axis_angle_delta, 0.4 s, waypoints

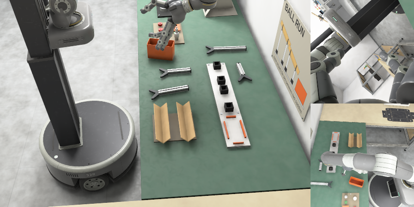R 420 -138 246, -88 21 -42, 15 -72 -68, 89, tips 0 -57 176, 30 125 157, 0 54 178, -30 125 157. Camera 234 -1493 1068, 10 71 -70, 98 -18 -5

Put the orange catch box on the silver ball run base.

position: 4.2 2.8 -2.8; rotation: -0.75 0.01 -0.66 17.9; gripper: 8.9; thumb: 0.0 0.0 0.0; index: 0.0 0.0 0.0; middle: 0.0 0.0 0.0; ring: 0.0 0.0 0.0
